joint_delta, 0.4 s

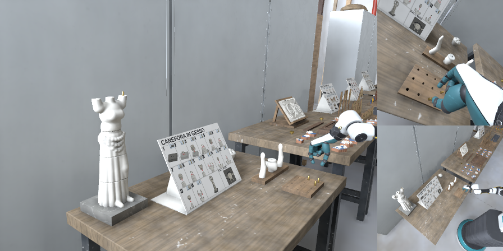R joints -15 51 118 20 -67 53, 397 -438 141, 0 0 -100, 90 -44 0, 13, tips 15 27 124, 15 66 126, 7 44 74, -10 40 66, -22 39 59. Torso joints 358. Base. Camera 525 933 585, 31 -92 -22, -95 -32 1

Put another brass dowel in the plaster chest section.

R498466396515612403499t500500500i500500500m500500500r500500500l500500499 B500500500
